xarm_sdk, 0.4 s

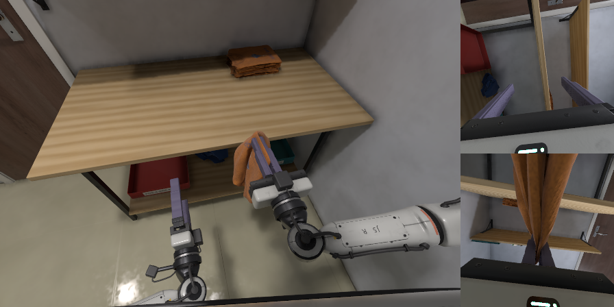R 489 -96 900, 98 21 1, -21 98 0, 8. L 431 137 740, 98 20 -1, 0 1 100, 128. Base. Head -3 52. Camera 145 -4 1294, 62 -3 -78, -5 -100 0
right.set_servo_cartesian([488.7, -96.2, 899.7, 7.3, 89.6, 19.3])
right.set_gripper_position(51)
left.set_servo_cartesian([431.3, 136.8, 739.8, 90.3, 0.3, 101.7])
left.set_gripper_position(849)
base.move(0.0, 0.0, 0.0)
head.move(-3.0, 51.6)

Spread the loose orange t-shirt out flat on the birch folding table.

right.set_servo_cartesian([490.3, -97.0, 925.1, 174.3, 88.5, 184.9])
right.set_gripper_position(35)
base.move(0.2, 0.0, 0.0)
